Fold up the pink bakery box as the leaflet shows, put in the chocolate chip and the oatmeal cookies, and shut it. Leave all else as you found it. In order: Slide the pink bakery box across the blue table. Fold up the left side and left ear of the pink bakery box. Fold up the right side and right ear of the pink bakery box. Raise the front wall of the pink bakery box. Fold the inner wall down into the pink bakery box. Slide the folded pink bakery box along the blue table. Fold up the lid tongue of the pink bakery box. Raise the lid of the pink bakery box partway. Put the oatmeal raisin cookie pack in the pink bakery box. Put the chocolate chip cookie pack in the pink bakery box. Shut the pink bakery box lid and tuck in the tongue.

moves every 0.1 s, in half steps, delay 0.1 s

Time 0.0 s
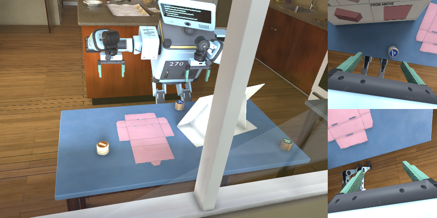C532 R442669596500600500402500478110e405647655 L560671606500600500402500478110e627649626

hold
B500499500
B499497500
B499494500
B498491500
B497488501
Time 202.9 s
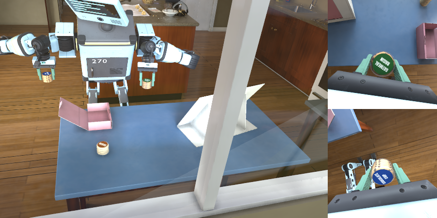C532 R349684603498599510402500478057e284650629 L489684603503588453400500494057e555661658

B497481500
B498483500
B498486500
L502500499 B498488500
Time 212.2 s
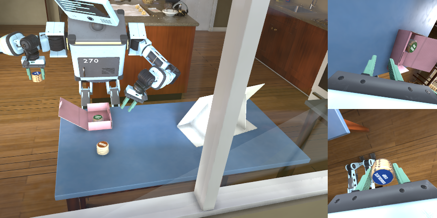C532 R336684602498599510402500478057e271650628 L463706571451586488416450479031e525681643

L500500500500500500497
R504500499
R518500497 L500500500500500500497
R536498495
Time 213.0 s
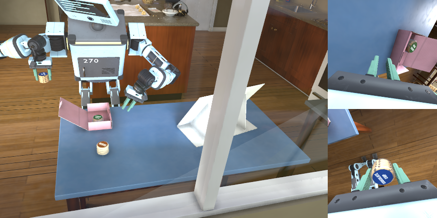C532 R348683600498599510402500478057e278654616 L463705571451586488416450479019e525681643

R565502489e546480447 L500500500500500500497
R569502488e550476447
R571500488e557478448 L500500500500500500497
R573498485e561484449
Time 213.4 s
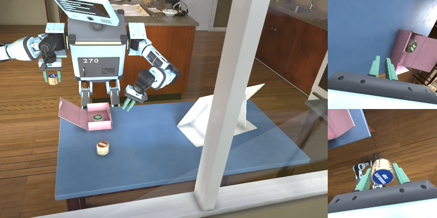C532 R360684598497599510403500477057e288651604 L463705571451586488416450479016e525681643

R574496481499498498500e564476454 L500500500500500500497
R573500479e564480458
R575500478e570484461 L500498500498500501497
R575502478 L500500500
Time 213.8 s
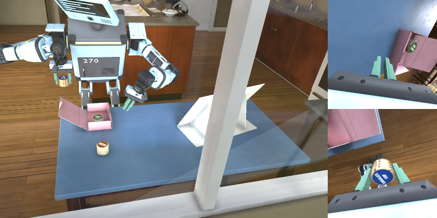C532 R378684593498599511403500477057e302647594 L463706571451586488416450479005e525681643

R574498476 L502500499500500500497
R574500476500498500500e571482473 L500502500
R574500476e567474478
R576502474e572480481
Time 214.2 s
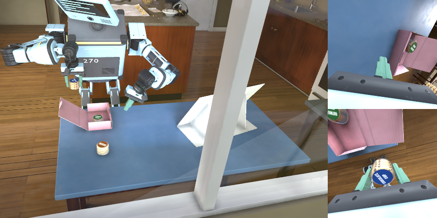C532 R394684588497599511403500476057e318645586 L463706571451586488416450479000e525681643

R577508470
R577516463
R575524464498500499500
R570528467
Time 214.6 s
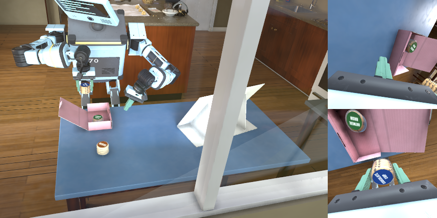C532 R410686581497599511403500476057e334643582 L463706571451586488416450479000e525681643

R559532472
R549534473
R535544474
R524554479
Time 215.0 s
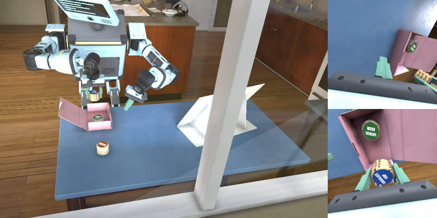C532 R421692575497599510403500476057e347646581 L463706571451586488416450479000e525681643

R513558486e515524500
R507558494e504524501
R502556499e498524501
R501554502
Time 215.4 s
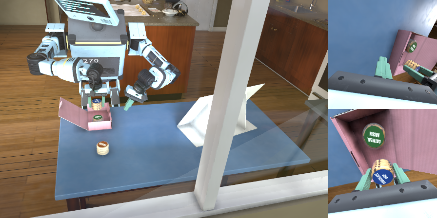C532 R425704572497599510403500476057e350651581 L463705571451586488416450479000e525681643

R500548500
R502540499
R502524499
hold
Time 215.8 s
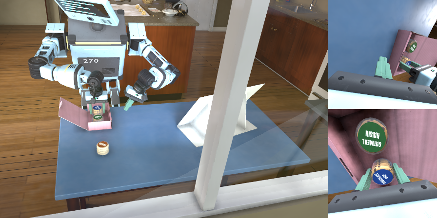C532 R425715572498599510403500476057e351657582 L463706571451586488416450479000e525681643

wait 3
R500500500
R500502500
R500504500
R502504501
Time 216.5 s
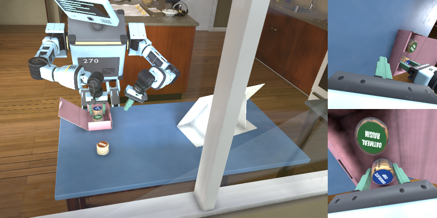C532 R425716572498599510403500476057e351658582 L463706571451586488416450479000e525681643

R502504501
R500504500
hold
R500502500
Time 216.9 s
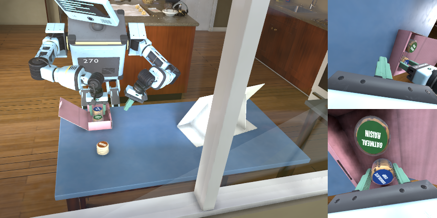C532 R425717572498599510403500476057e351658582 L463706571451586488416450479000e525681643

R500504500502498499500
R500500500500500500500
hold
hold
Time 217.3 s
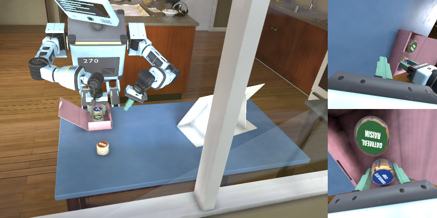C532 R425717572498599510403500476058e351658582 L463706571451586488416450479000e525681643

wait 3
R500500500500500500512
hold
hold
R502488499
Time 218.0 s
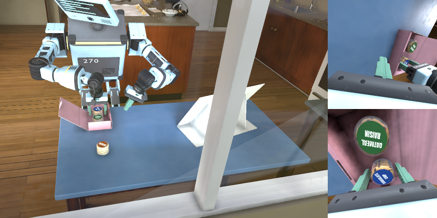C532 R425717572498599510403500476069e351658582 L463706571451586488416450479000e525681643

R503474497
R501462498
R500458500
R498452501
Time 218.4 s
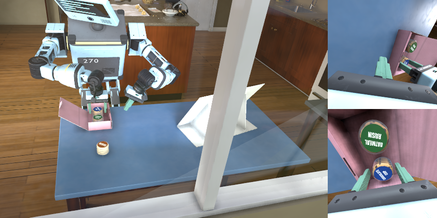C532 R426712572498599510403500476069e351656582 L463706571451586488416450479000e525681643

R495448497
R495452495500498500500
R495460495499494498500
R490468494499490496500
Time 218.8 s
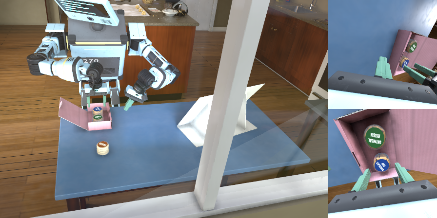C532 R425702571498600510403500475069e350651581 L463706571451586488416450479000e525681643

R488472493496484493500
R485474491496480491500e471482499
R485474490496480491497
R483474490493480489497
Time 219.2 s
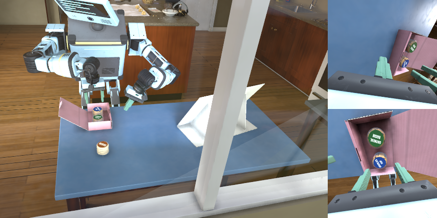C532 R422696570502600507407504465069e346648581 L463706571451586488416450479000e525681643

R481476491493480489500
R479476489495478489500
R479478489495478489500
R478480487493478489500
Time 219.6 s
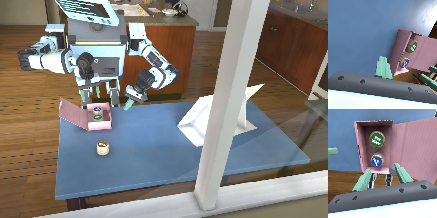C532 R418690568509600504414509450066e339646582 L463706571451586488416450479000e525681643

R476480488493478489500
R474480486495478489500
R472482487495476489497
R469484485493476487497
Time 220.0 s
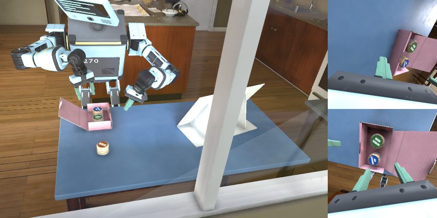C532 R413686565517599501424513436066e330646583 L463706571451586488416450479000e525681643

R469484485493476487500
R469486483493476487500 L496500499
R469488485493476489500 L491502498
R467492486495476489500 L489504497
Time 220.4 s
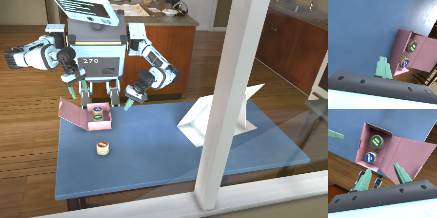C532 R407682562526597499438516423063e321648585 L463706571451586488416450479000e525681642

R467492486495476487500 L489506497
R467494486493476487500e457504517 L486506495
R470496487493476487500 L484504496
R470498489493476487500 L482504496
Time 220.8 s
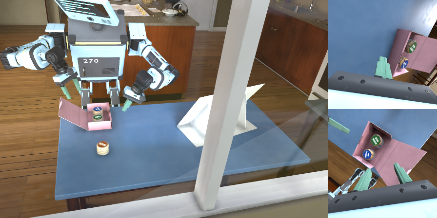C532 R400680559534594500455516412063e312650588 L460707571451586488416450479000e524681641

R468502488493476489500 L482508496
R467502486493476489500 L482508494
R467502484495476489500 L482508494
R464504482495476489500 L482506494
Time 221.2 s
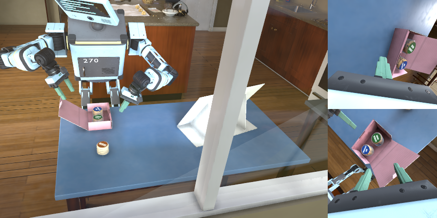C532 R393680557542591502473515405063e305652592 L456708570451586488416450479000e521682640

R464504482493478487500 L482504494
R462508483493478487500 L480504495
R464508481493478489500 L481504497
R466510482495478489500 L482506496
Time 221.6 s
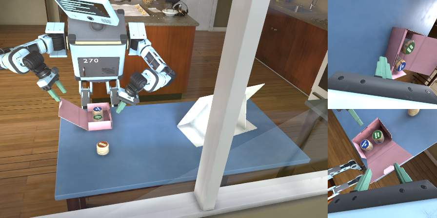C532 R385681553549587505491511401063e299655596 L452709569451586488416450479000e519683638

R471510485495478489500 L484506496
R474512488495480489500 L484506496
R479512491494480491500 L485504498
R483514492494480491500 L487504497
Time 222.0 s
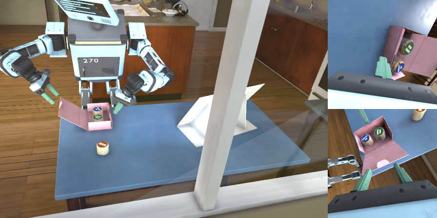C532 R378684550555583511508507401063e297658598 L449710568451586488416450479000e517683636

R488516495496480491500 L489504497
R491520496496484491500 L491502498
R495520497496488493500
R499532498497492497500e497508503
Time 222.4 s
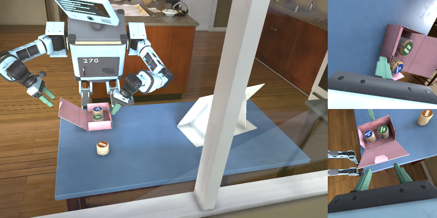C532 R376687548559580515522502402063e296661599 L446711567451586488416450479000e515684635

R502546501
R505550503
R509542504
R520532505
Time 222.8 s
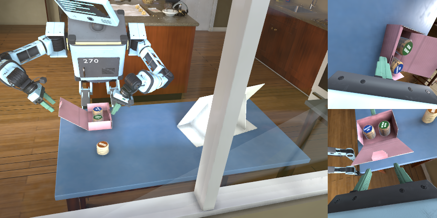C532 R376694549559579516526501403063e295664599 L446711567451586488416450479000e515684635

R531522506
R526512506
hold
hold
